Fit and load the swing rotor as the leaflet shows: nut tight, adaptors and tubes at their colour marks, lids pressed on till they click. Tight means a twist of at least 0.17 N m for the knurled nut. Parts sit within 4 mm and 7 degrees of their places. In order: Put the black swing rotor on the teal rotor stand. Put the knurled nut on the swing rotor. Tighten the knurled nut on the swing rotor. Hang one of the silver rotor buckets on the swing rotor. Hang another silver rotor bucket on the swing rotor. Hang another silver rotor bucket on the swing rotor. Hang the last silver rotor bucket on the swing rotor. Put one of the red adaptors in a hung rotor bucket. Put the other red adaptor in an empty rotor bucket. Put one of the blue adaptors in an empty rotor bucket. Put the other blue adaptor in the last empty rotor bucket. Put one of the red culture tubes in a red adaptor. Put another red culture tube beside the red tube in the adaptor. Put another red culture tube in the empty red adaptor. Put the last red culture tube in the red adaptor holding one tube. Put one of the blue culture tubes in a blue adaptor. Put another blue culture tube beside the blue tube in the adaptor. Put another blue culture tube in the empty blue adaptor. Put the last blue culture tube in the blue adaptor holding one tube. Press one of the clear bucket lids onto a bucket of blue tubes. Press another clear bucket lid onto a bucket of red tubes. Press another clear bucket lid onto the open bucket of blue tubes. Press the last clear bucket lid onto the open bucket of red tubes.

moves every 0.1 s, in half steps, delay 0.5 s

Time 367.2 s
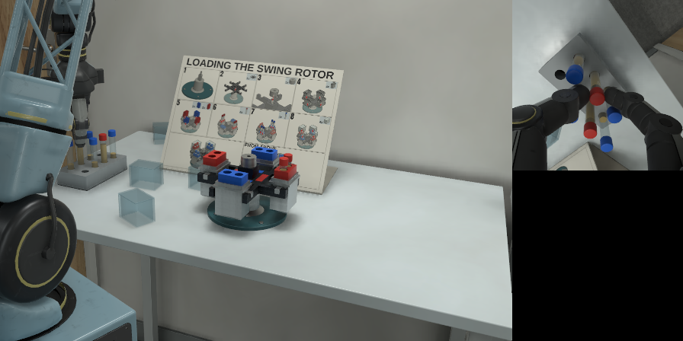C520 R401601566498600505457495590014t500479676i530623659m500516678r470620661e441477468

Ri500492505r500503498
R500498500
R499492499i500493504
R499486499
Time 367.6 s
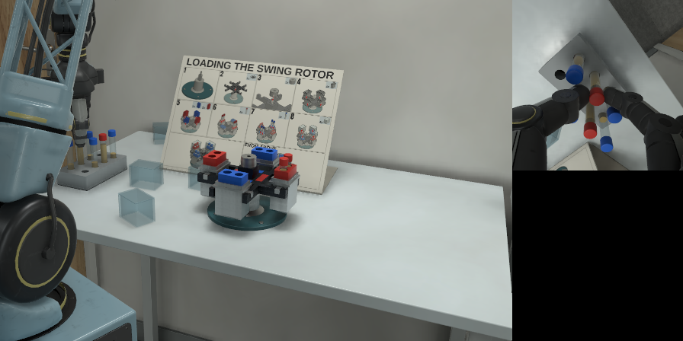C520 R401601566498600505457495590013t500480675i530613666m500516678r470606672e441477468

R500478500
R500470500i500496502
R500460500
R500454500
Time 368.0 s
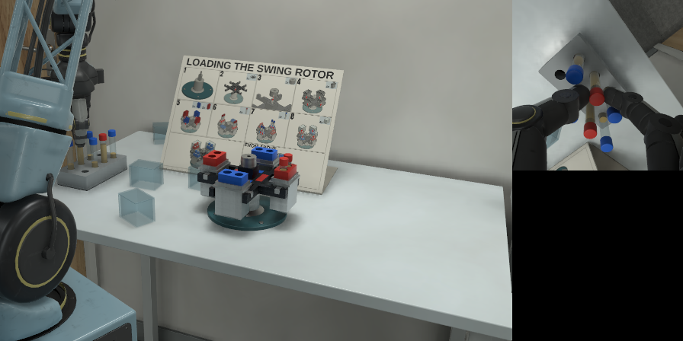C520 R401600566498600505457495590013t500480675i530605672m500516678r470606672e441477468

R501448501
R501440501i500498501
R500430500
R504424499
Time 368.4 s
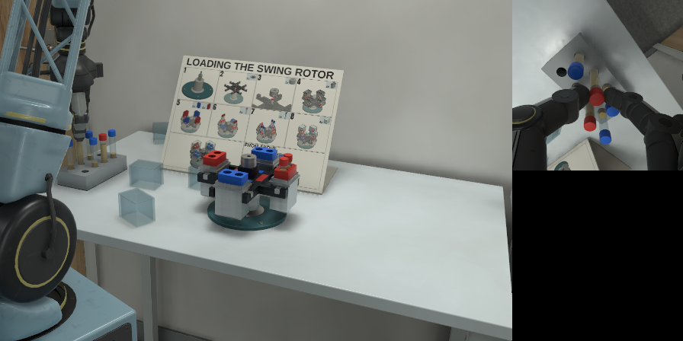C520 R400595566498600505456495590013t500480675i530599675m500516678r470605672e440475465

R513420496500496500500
R529426490500494500500
R552448480499490499500
R572470473499486499500
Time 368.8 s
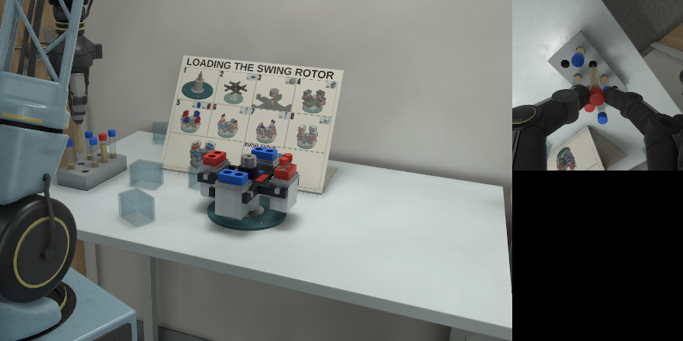C520 R401583566498600505457494590013t500480675i530598676m500516678r470605672e439473460

R582484469499482501500
R584488467499482501500
R582492466499482499500
R581494467499482499500
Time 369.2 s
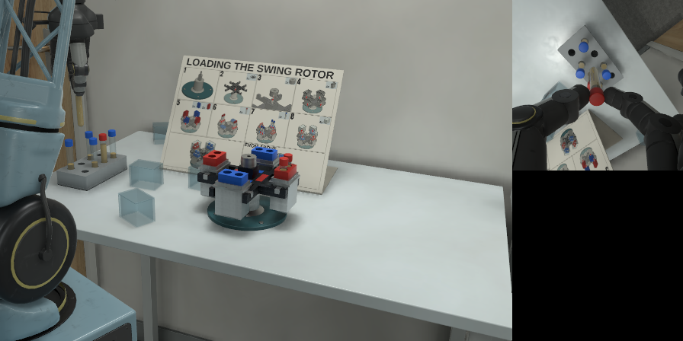C520 R405567564498600505454494588013t500480675i530597676m500516678r470605672e438469451

R584496467499480499500
R587498468499478499500
R584498468499478499500
R582496469500478500500
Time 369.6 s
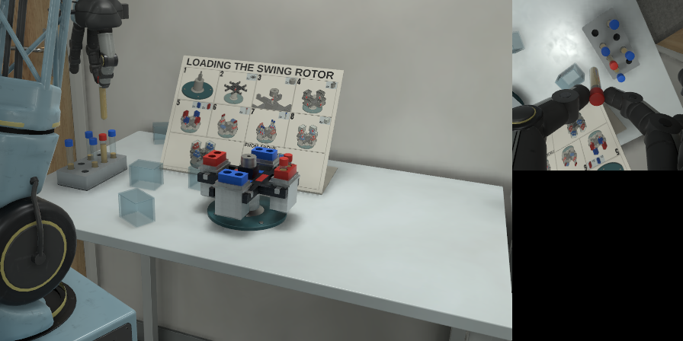C520 R422563558496600505442494582013t500480675i530597676m500516678r470605672e438467442

R582496472500480500500
R582496472499480499500
R576496474499480499500
R571496474499480499500
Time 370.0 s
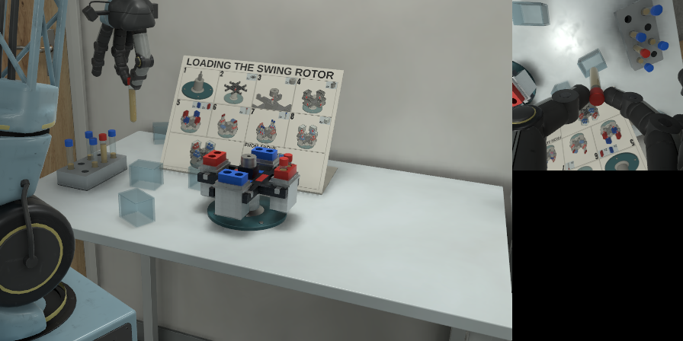C520 R441563551496600504430495571013t500480675i530597676m500516678r470605672e438465435

R568496474499482499500
R565498476499484499500e516500491
R559500479500484500500
R555504480500486500500
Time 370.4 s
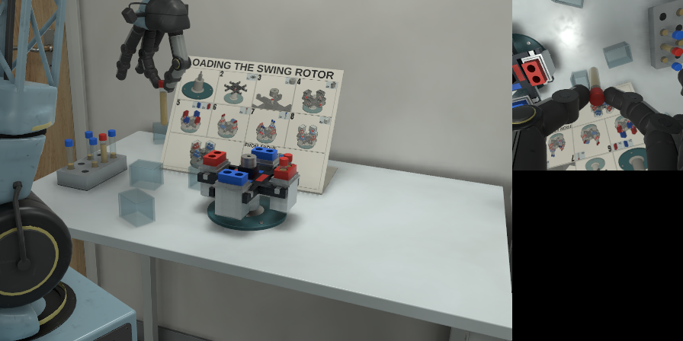C520 R458562544495600503420494559013t500480675i530597676m500516678r470605672e438465432

R542512484499488499500
R535520488499492499500
R525526491500494500500
R516526494
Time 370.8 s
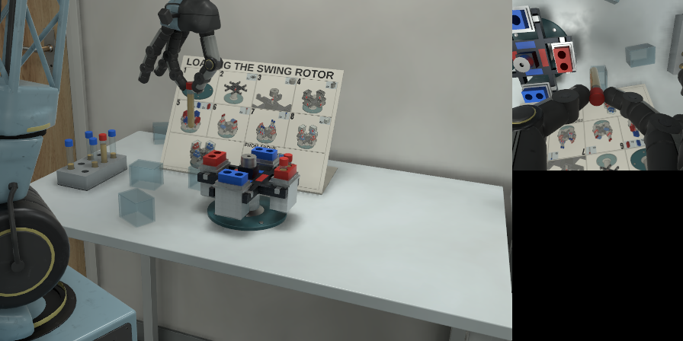C520 R472561539495600503412495548013t500480675i530597676m500516678r470605672e441465430

R509524498
R506522497
R503516497
R501510499501498499500
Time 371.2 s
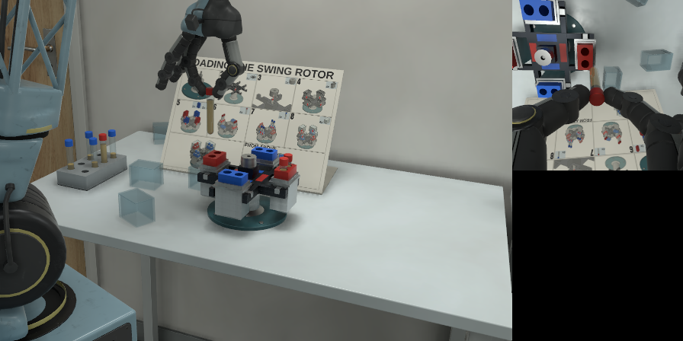C520 R481564536495600502409495540013t500480675i530597676m500516678r470605672e444465431

hold
hold
hold
R501502499
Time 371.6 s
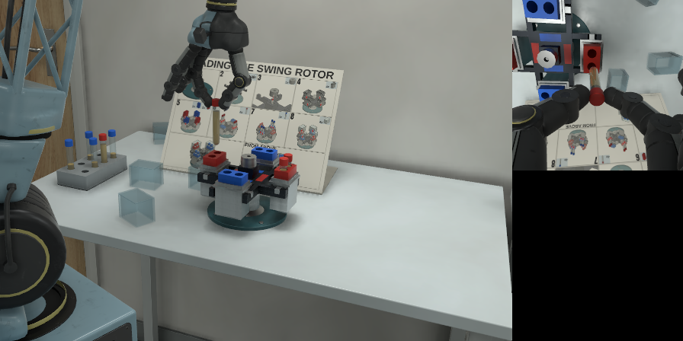C520 R483570535495600502408494540013t500480675i530597676m500516678r470605672e446466431

R501504499
R501506499
R499508499
R500510500501500501500
R501510499
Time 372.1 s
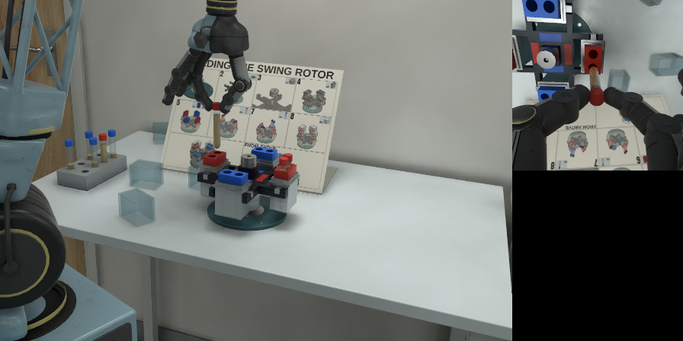C520 R483571535495600502408495539013t500480675i530597676m500516678r470605672e446466431

R503510500
R500510500
R500512500
R501510499
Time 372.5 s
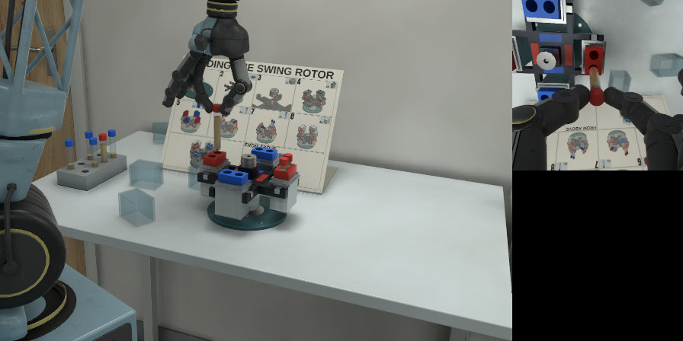C520 R483572535495600502408495539013t500480675i530597676m500516678r470605672e446466431

R501510499
R500512500
R500512500
R500510500
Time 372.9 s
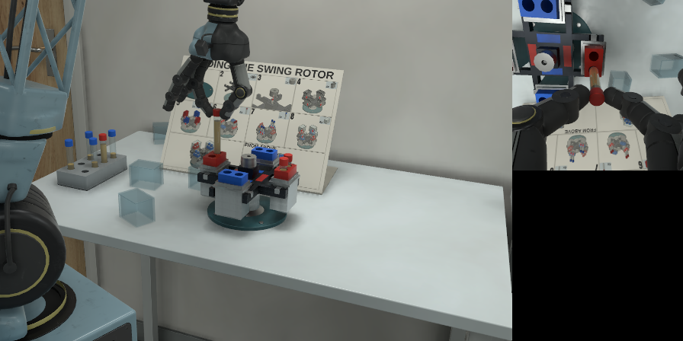C520 R484574535495600503408494539013t500480675i530597676m500516678r470606672e447466432

R500510500
R500512500
R500512500
R500510500
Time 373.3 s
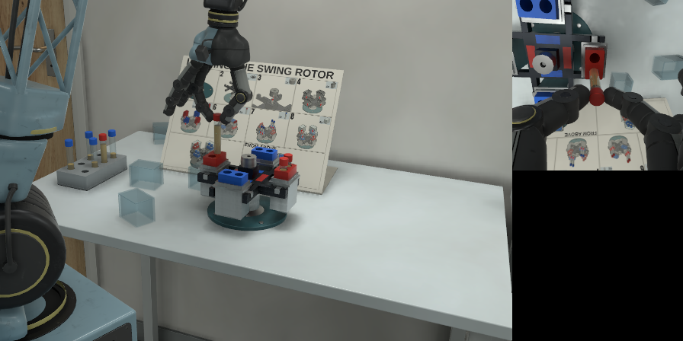C520 R484577535495600503408494539013t500480675i530597676m500516678r470606672e448466432

R500510500
R500512500
R500512500
R500512500
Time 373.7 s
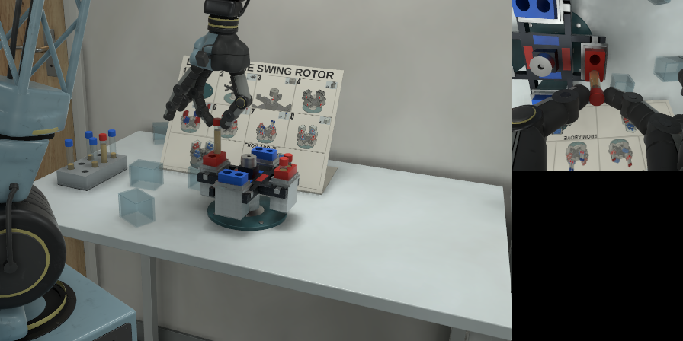C520 R484580535495600503408494539013t500480675i530597676m500516678r470606672e449467433

R500512500
R500512500
R499512499
R499512499
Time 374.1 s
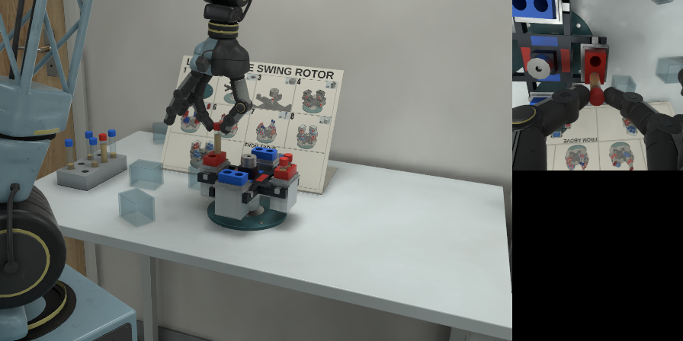C520 R484582535495600503408494539013t500480675i530597676m500516678r470606672e450467434

R499512499
R500512500
R500510500
R500510500
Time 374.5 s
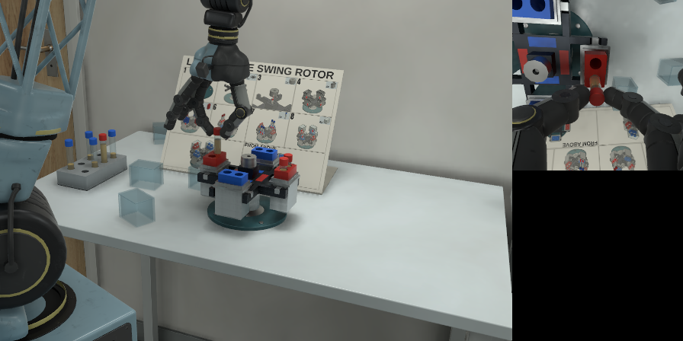C520 R484585535495600503408494539013t500480675i530597676m500516678r470606672e451467434

R500510500
R500512500
R500512500
R500510500
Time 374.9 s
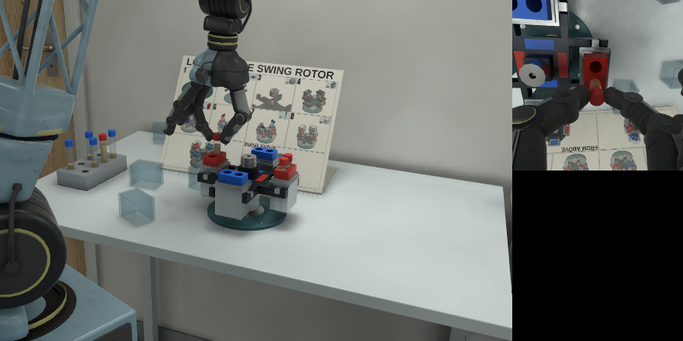C520 R484587535495600503408494539013t500480675i530597676m500516678r470606672e452468435

R500508500
R500508500
R500508500
R501506499
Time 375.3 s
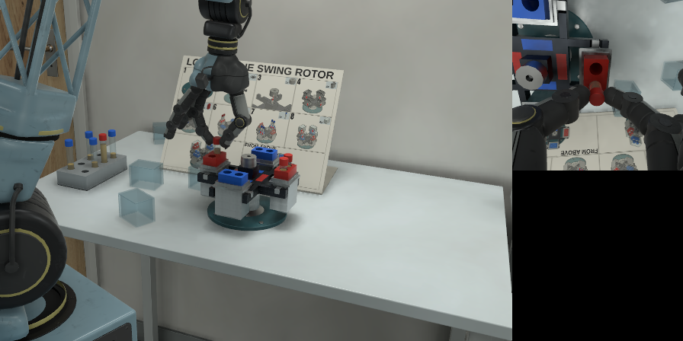C520 R484590535495600503408494539013t500480675i530597676m500516678r470606672e453468436

R500500500
hold
R500500500
hold
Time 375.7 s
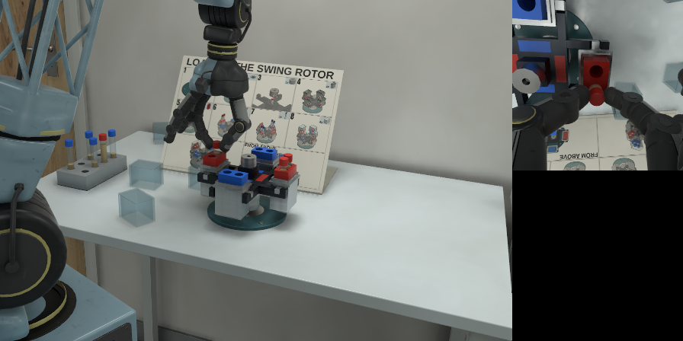C520 R484592535495600503408494539013t500480675i530597676m500516678r470606672e454468436

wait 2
Rt500505499m500493498r500502499
Rt500502499m500497499r500501500
Rt500499500m500501500
hold
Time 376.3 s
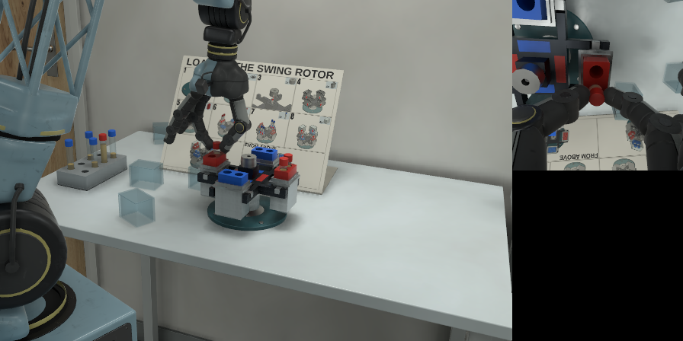C520 R484592535495600503408494539013t500480675i530597676m500516678r470606672e454468436

Rt500499500m500501500r500499500
Rt500499500
Rt500497500m500503500
Rt500495500m500504500
Rt500496500i500502499r500507496
Rt500498500i500515492m500503500r500516490
Ri500520487m500502500r500513491
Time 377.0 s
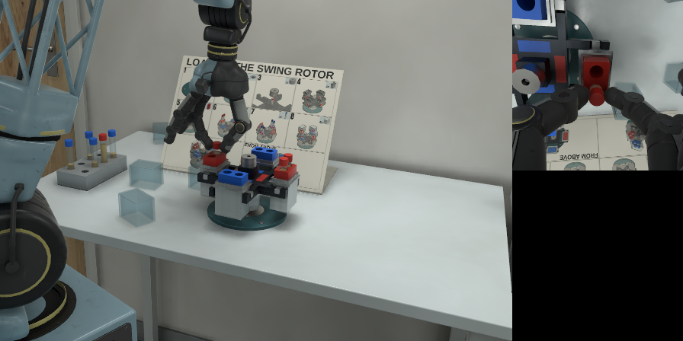C520 R484592535495600503408494539016t500478676i530597676m500518678r470604673e454468436

Rt500501500i500519487r500515489
Ri500511492r500509493
Rr500509493
hold
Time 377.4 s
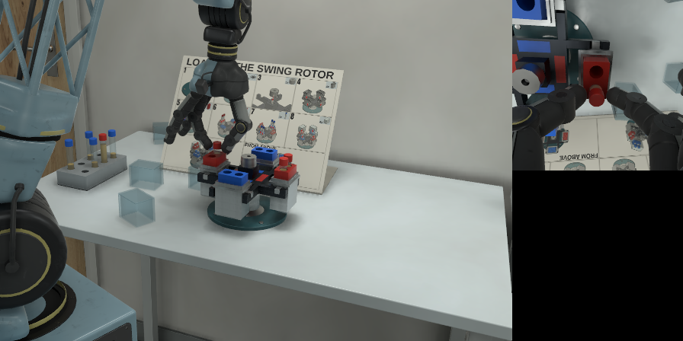C520 R484592535495600503408494539024t500474676i530597676m500521678r470602674e454468436

Ri500505496r500505496
Ri500505496r500505496
Ri500505496r500505496
R501492499i500505496r500505496
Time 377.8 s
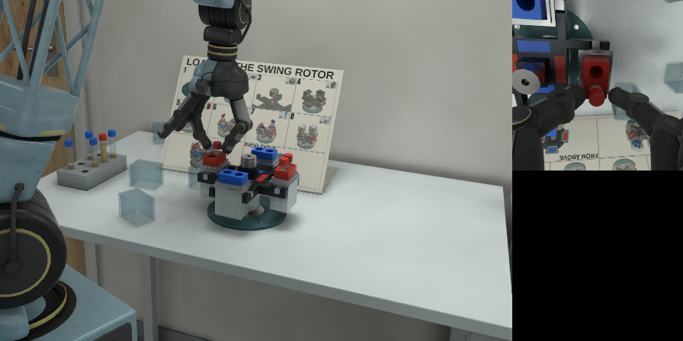C520 R484592535495600503408494539025t500475676i530615665m500523678r470615665e454468436

R501484499r500505495
R500470500
R499458501i500502498r500504496
R487448506499504501500
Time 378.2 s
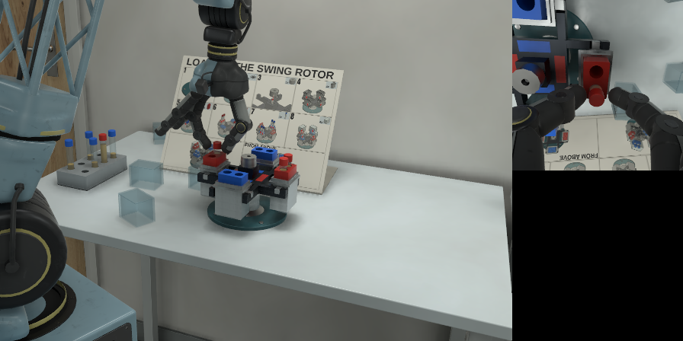C520 R484592535495600503408494539025t500475676i530620661m500523678r470619662e454468436

R472448517499510501500
R446468530500516500500i500503497
R426490537500522500500
R416502541500524500500r500505496
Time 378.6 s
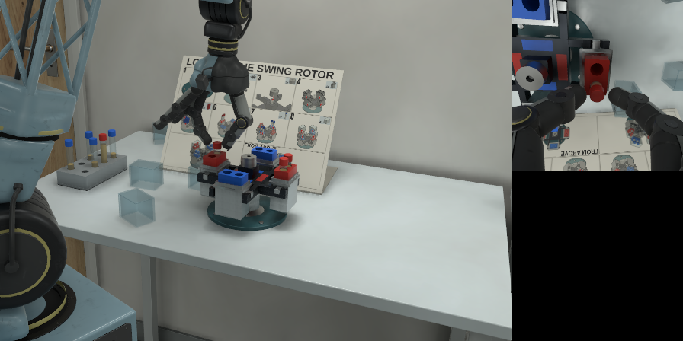C520 R484587535495600503408494539025t500475676i530623659m500523678r470620661e451467435

R416506541500524500500
R414508539500526500500
R413508541500526500500r500501499
R413510544500524500500
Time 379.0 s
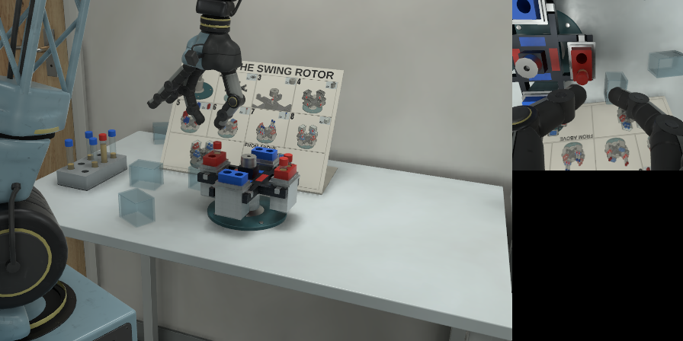C520 R475579539495600503412494547025t500475676i530622659m500523678r470621660e447467435

R413508544500524500500
R414508545501526501500
R416506544501526501500
R419506541501524501500
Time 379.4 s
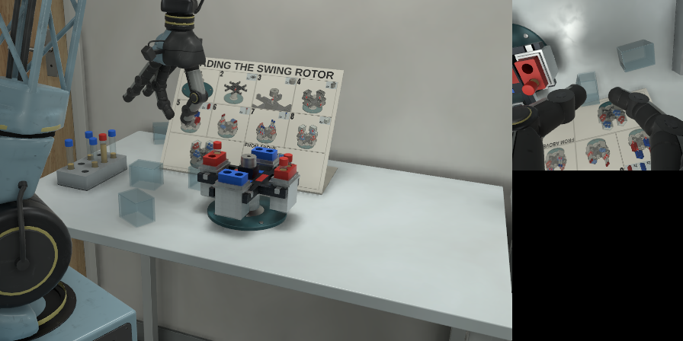C520 R457580548496600504423495563025t500475676i530622659m500523678r470625656e445467440

R420508537501522501500
R429514532500518500500
R438520529500514500500
R453528523501510501500
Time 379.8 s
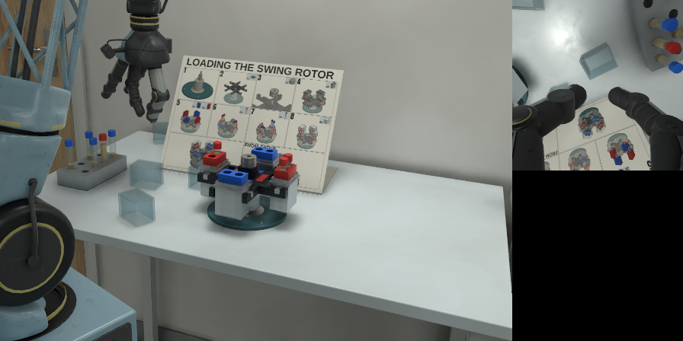C520 R438582558497600504436495577025t500475676i530622659m500523678r470625656e444470449

R467534517501508501500
R477532513
R482526510
R488518508
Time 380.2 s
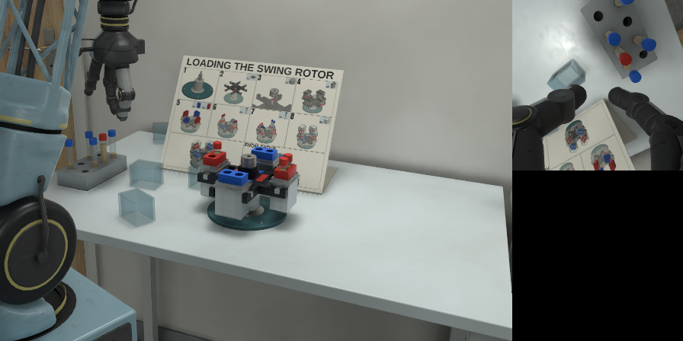C520 R422584566498600504449496586025t500475676i530622659m500523678r470625656e442473458

R493512504503502500500
R496508501
R499502499500500500500
hold
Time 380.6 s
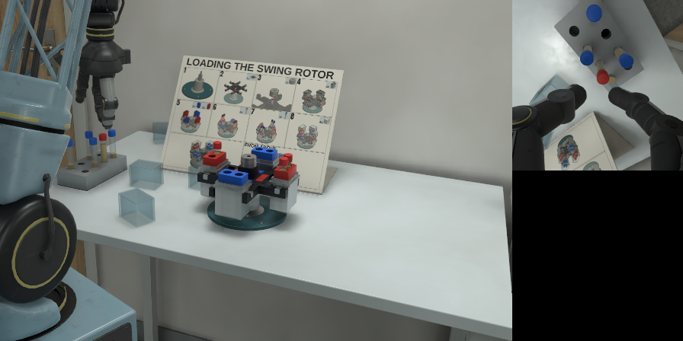C520 R415591569498600504453496588025t500475676i530622659m500523678r470625656e442475464

hold
hold
R500502500
R500506500
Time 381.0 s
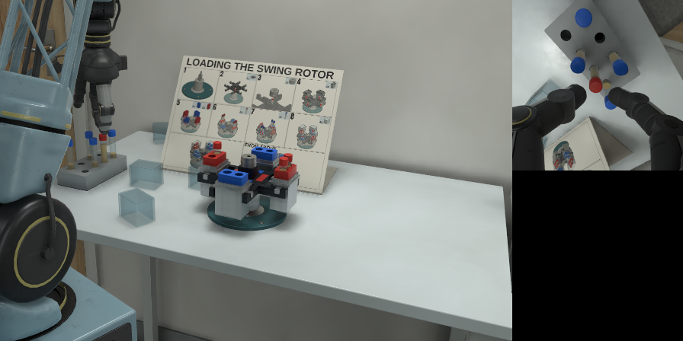C520 R413593570498600505454495589025t500475676i530622659m500523678r470625656e442476466

R500510500
R500510500
R500510500
R500510500
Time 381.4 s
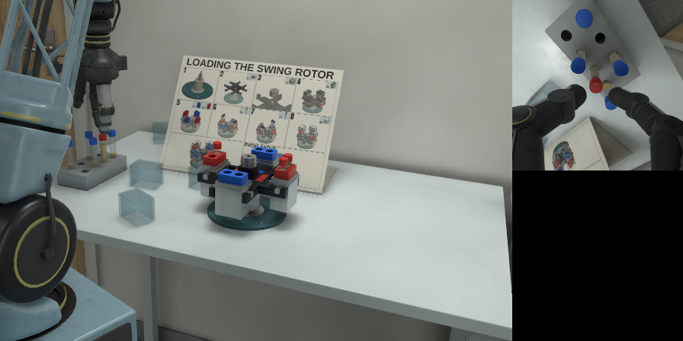C520 R413594570498600505454495589025t500475676i530622659m500523678r470625656e442476466

R500512500
R500512500
R500512500
R501510499
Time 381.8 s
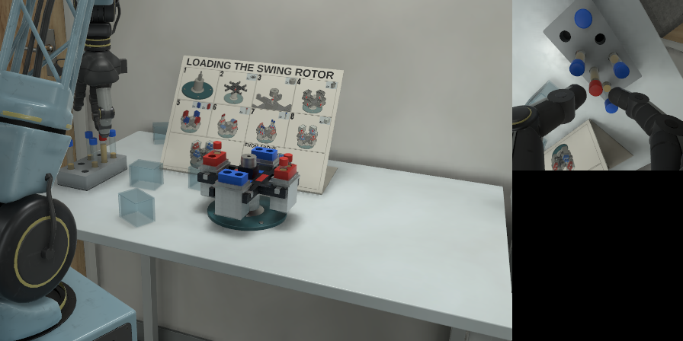C520 R413596570498600505454495589025t500475676i530622659m500523678r470625656e442476467

R501508499
R500506500
R500506500
hold
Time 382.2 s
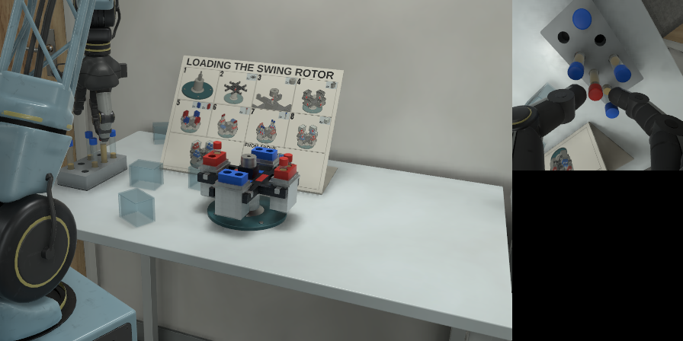C520 R413599570498600505454495589025t500475676i530622659m500523678r470625656e443477468

hold
hold
Rt500503500i500502498m500496500
Rt500504500m500494500
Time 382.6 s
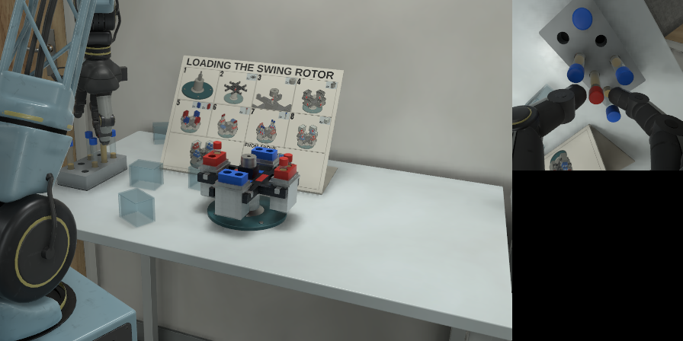C520 R413600570498600505454495589025t500475676i530622659m500523678r470625656e443477469

Rt500504500
Rt500504500i500503497m500495500
Rt500504500
Rt500501500m500497499
Rt500503499i500502498m500493497r500497503
Rt500505498i500498502m500488495r500493506
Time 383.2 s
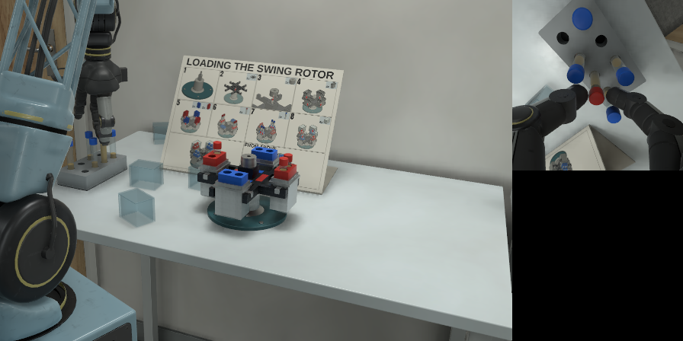C520 R413600570498600505454495589017t500478676i530621660m500518678r470625656e443477469

Ri500494505r500493506
Rt500507497i500492506r500492506
Ri500492506r500492506
Ri500493505r500492506
Rt500506498i500494504r500492505
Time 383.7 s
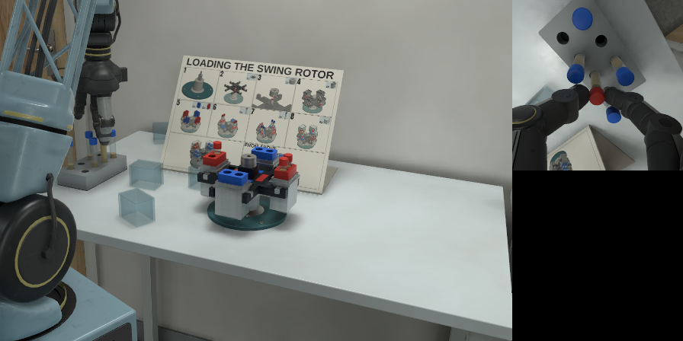C520 R413600570498600505454495589014t500479676i530620662m500516678r470623659e443477469

Rr500492505
Ri500497502r500492505
R500498500i500497502r500492505
R501492501i500497502r500492504
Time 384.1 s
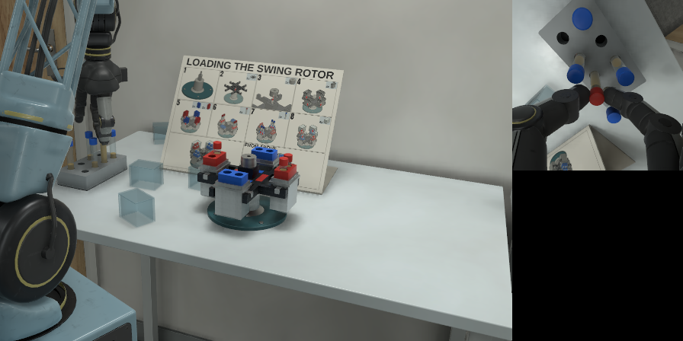C520 R413600570498600505454495589013t500480675i530611668m500516678r470613666e443477469

R501484501
R500476500
R500468497i500500499r500496502
R500458497
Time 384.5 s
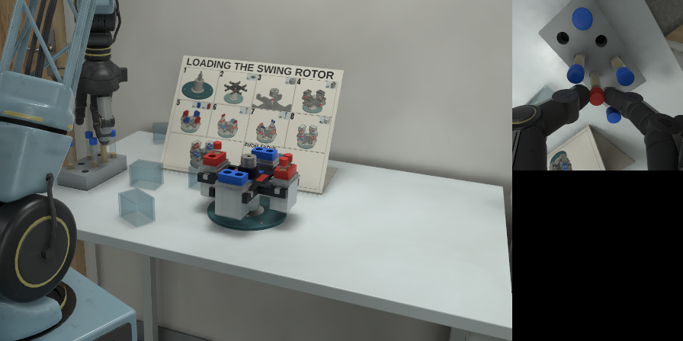C520 R413600570498600505454495589013t500480675i530607671m500516678r470604672e443477469

R499448499i500499500
R500440500i500495502
R506434497500498500500i500493503
R519430491500496500500
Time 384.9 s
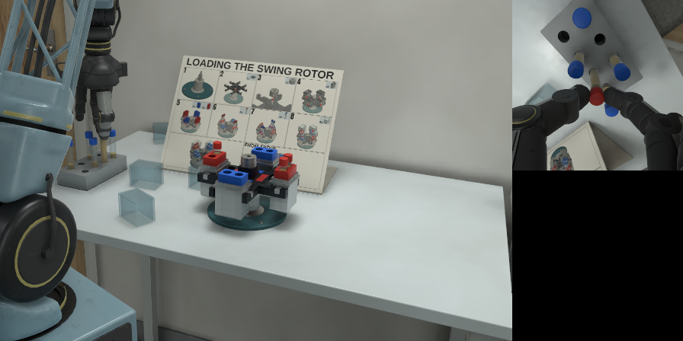C520 R413595570498600505454495589013t500480675i530604673m500516678r470598675e442476466

R535432482499492501500i500495503
R552442472499488501500
R563454465500486500500
R569460460499484499500
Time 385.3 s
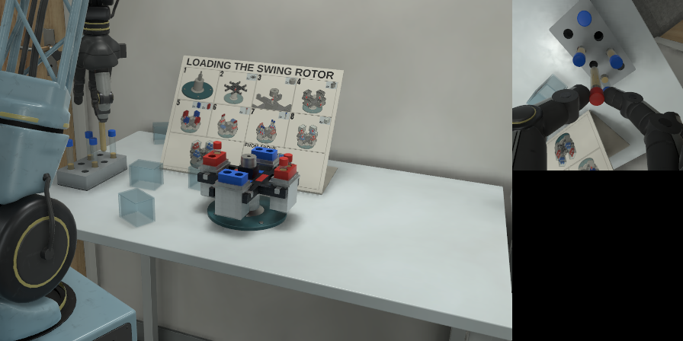C520 R414583570498600505453494588013t500480675i530600674m500516678r470595677e441473461

R572464457499482499500
R573470456499480499500
R575476454497480500500
R576486453497478500500
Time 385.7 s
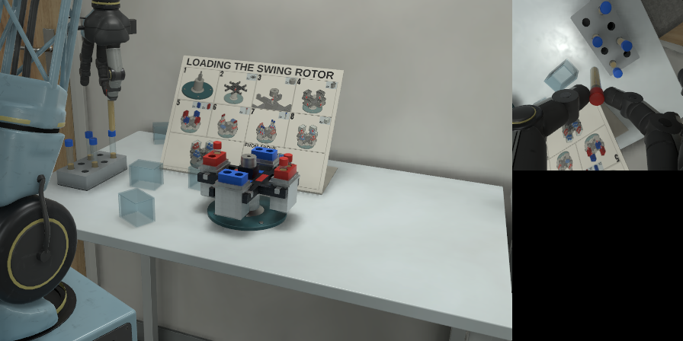C520 R424570565497600505446494584013t500480675i530596676m500516678r470595677e440469451

R578492452500476500500
R576494453500476500500
R575496454499478499500
R572498457499478499500
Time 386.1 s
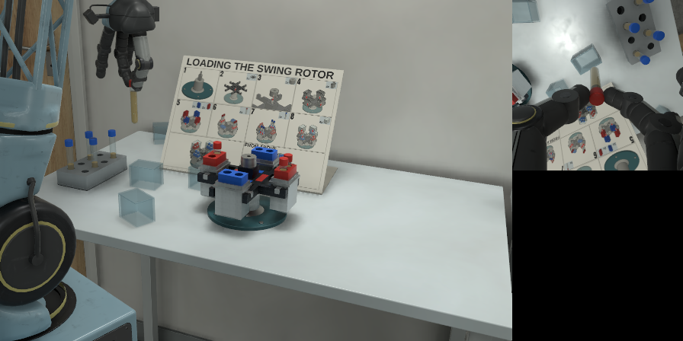C520 R439563555497600504434494575013t500480675i530595677m500516678r470595677e439466440

R569496457499478499500
R564498461499480499500
R560498465499482499500
R554500467499484499500
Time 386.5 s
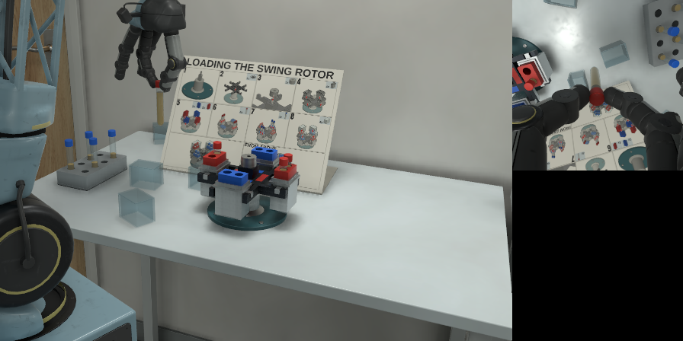C520 R456562545496600504422494562013t500480675i530595677m500516678r470595677e437465432

R550504471500484500500
R542510475500488500500
R534518480499492499500
R523526487499494499500
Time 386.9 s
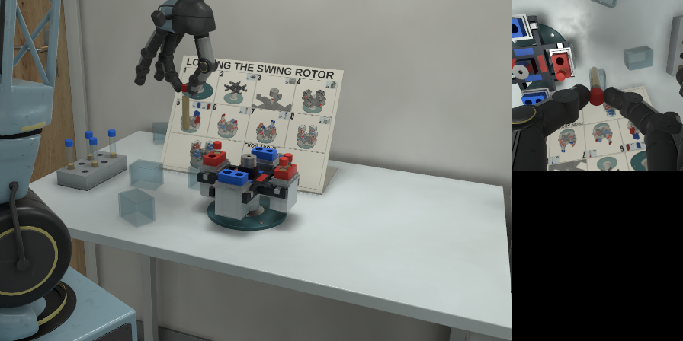C520 R470562536496600503413495550013t500480675i530595677m500516678r470595677e436464429

R515528492
R507524493500498500500
R502518496
R501514499
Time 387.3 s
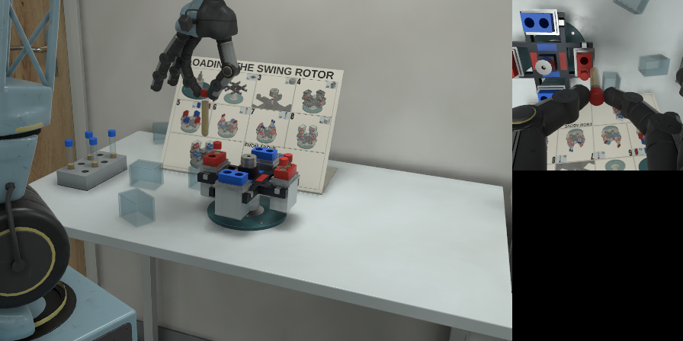C520 R479564531495600503409494541013t500480675i530595677m500516678r470595677e437464428

R501508499
hold
R500500500
hold
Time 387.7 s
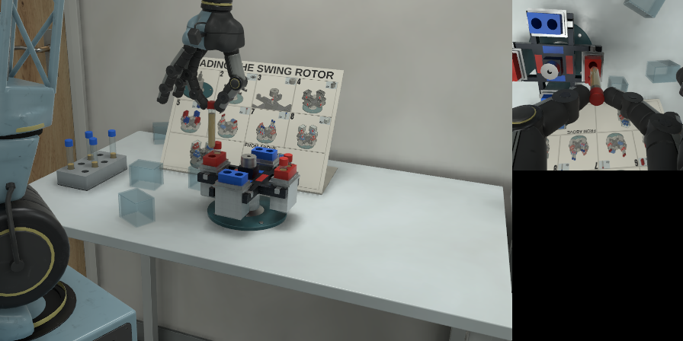C520 R481569530495600502408494539013t500480675i530595677m500516678r470595677e438464428

hold
R500500500
R500502500
R500506500499500499500
R499508499
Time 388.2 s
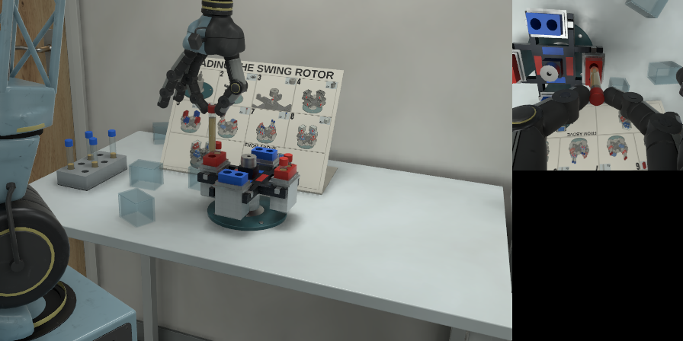C520 R481570529495600502408495539013t500480675i530595677m500516678r470595677e439464429

R499510499500500497500
R500510500
R500512500
R500512500
R500510500
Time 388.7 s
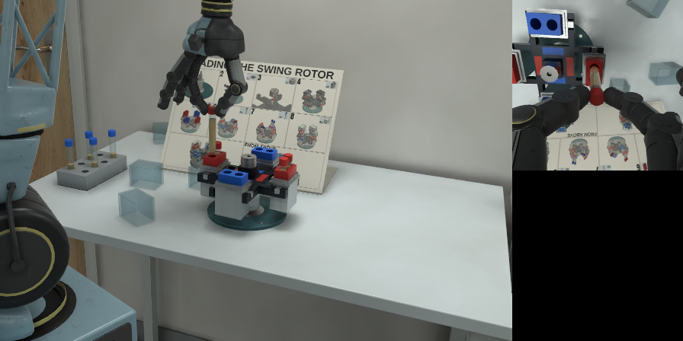C520 R481572529496600502408495539013t500480675i530595677m500516678r470595677e439464429

R501510501
R503512500
R501512499
R499512499
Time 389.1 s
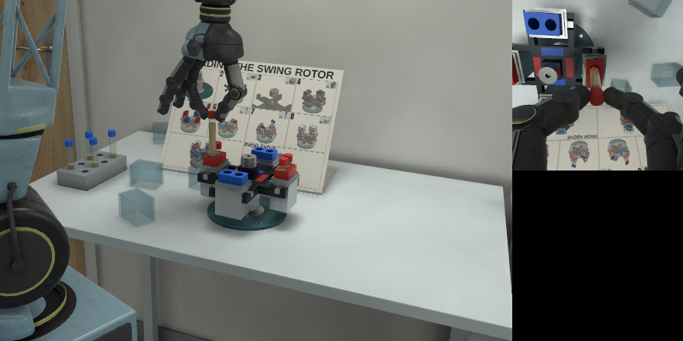C520 R481574529497600502408496539013t500480675i530595677m500516678r470595677e439464429

R499512499
R500512500
R500510500
R500510500
